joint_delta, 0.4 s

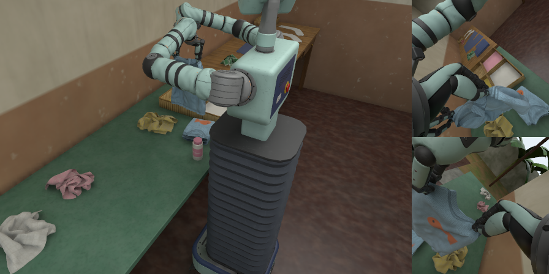R joints 67 58 -45 86 140 -98 -17, 488 -186 462, 0 0 -100, 5 100 0, 0, tips 10 36 103, 17 34 102, 4 46 108. L joints 88 13 -59 86 105 -78 26, 368 -187 461, 0 0 -100, -9 100 0, 0, tips 13 -32 105, 18 -40 105, 5 -41 104. Torso joints 426. Base. Camera -301 994 1016, 37 -71 -60, -88 -48 2

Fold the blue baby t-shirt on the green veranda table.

R503498500498500500502500t506525486i498488493m500484491 L502502501497506496496500t504469484i496520489m499506497 B500500500
